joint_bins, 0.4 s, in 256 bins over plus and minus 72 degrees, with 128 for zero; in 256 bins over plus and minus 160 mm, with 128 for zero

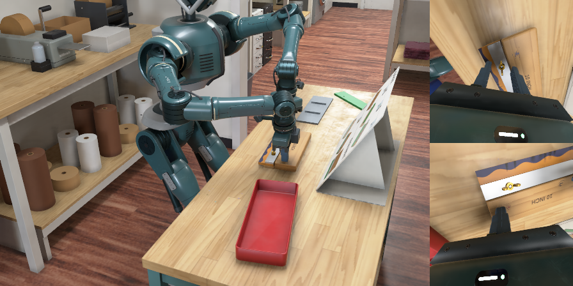R joints 80 49 -81 84 -83 84 -155, 516 -241 38, -4 26 -97, -15 95 26, 0. L joints 109 -3 -117 80 -64 68 139, 444 -70 51, 0 0 -100, 91 -41 0, 42. Torso joints 357. Base. Camera 991 -1452 760, -46 76 -46, 86 50 -3

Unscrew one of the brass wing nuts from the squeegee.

128 128 128 128 128 128 128 0 122 131 136 128 119 134 51 98 128 128 128 128
